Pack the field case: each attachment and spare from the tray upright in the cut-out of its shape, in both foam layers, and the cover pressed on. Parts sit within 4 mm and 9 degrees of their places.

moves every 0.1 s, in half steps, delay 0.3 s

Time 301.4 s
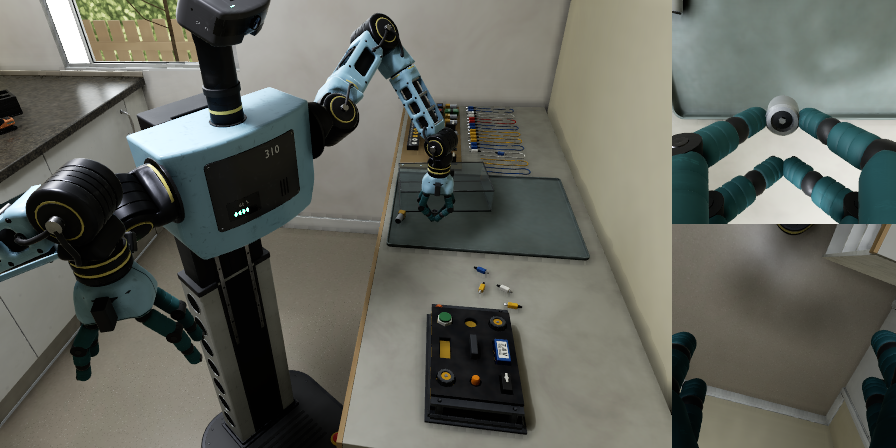C535 R433613346500600500599500515112t519434631i519566631m481566631r481434631e365591355 L559691527500600501598500482018t519516630i519482631m481494627r481506627e520576549

L528494372
L506496372500498498500
L492496375
L482496375
L480496370498498500500
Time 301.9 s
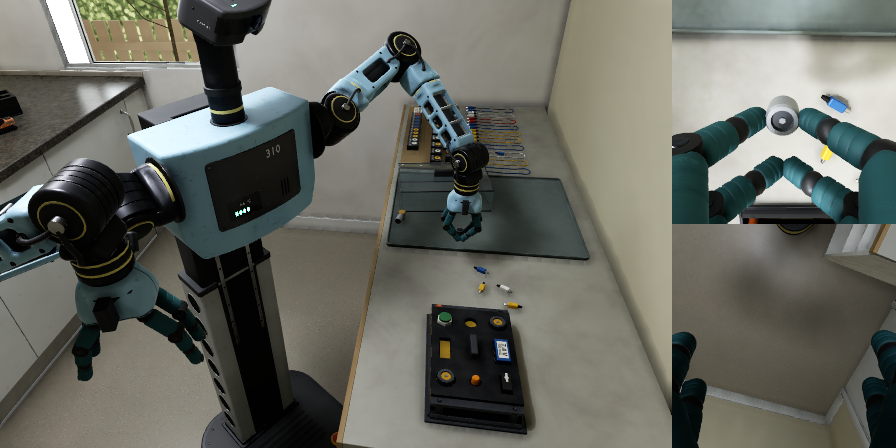C535 R433613346500600500599500515112t519434631i519566631m481566631r481434631e365591355 L572689498500600500599500483018t519516630i519482631m481494627r481506627e533587544

L480496370
L482496373
L482494375
L480494374
L482494381e536562408
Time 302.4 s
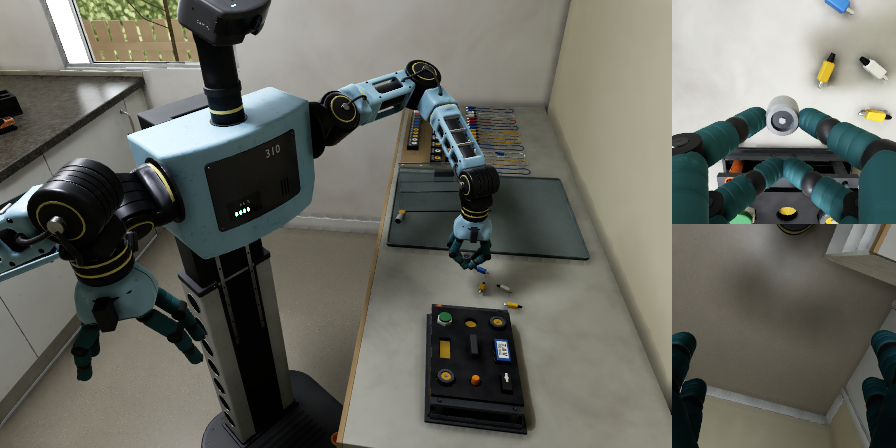C535 R433613346500600500599500515112t519434631i519566631m481566631r481434631e365591355 L569688470500600500599500484018t519516630i519482631m481494627r481506627e545602535

L485496389
L488504405
L491516423498498498500
L493530451
L496538476
